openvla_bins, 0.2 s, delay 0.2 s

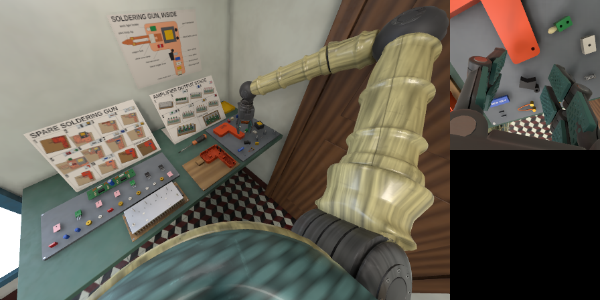R 111 -124 885, 0 69 73, 100 -5 5, 55. Base. Head -27 47. Camera 1454, 0 -68 -73

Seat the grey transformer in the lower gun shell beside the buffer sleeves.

158 109 146 128 115 113 126 128 128 128 128 128
